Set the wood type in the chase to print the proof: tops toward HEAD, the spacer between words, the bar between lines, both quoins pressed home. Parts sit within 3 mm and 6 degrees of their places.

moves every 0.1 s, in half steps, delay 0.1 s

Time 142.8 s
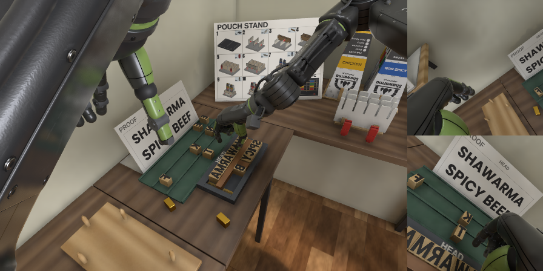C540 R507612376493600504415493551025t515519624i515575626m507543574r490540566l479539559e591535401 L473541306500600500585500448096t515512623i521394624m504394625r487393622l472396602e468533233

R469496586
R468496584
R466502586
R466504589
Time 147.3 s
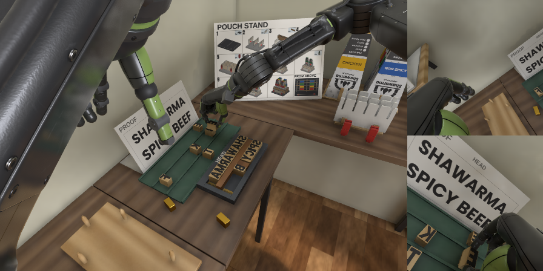C540 R499610392493600504416492554012t515528624i516567625m507544564r490541557l479540552e592538402 L473541306500600500585500448096t515512623i521394624m504394625r487393622l472396602e468533233

R530500398499498499500t503516496m500501499r500502499l500501499e475496496
R532502397e465500494
R532506400
R530510404500498500500
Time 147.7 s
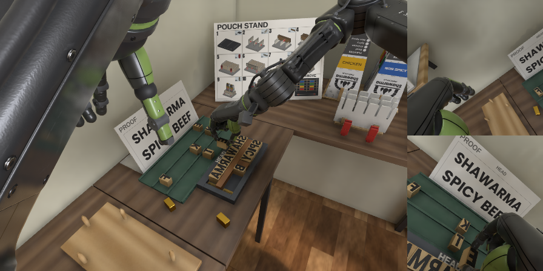C540 R505610371493600504416492553013t516528624i516567625m507545563r490543556l478541551e587538401 L473541306500600500585500448096t515512623i521394624m504394625r487393622l472396602e468533233

R529514415
R525514432e453512486
R517518456
R509518476499498499500
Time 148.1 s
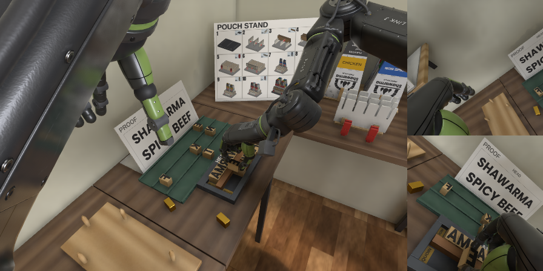C540 R512613353492600504415492553013t516528624i516567625m507545563r490543556l478542551e577541398 L473541306500600500585500448096t515512623i521394624m504394625r487393622l472396602e468533233

R504510489
hold
hold
hold
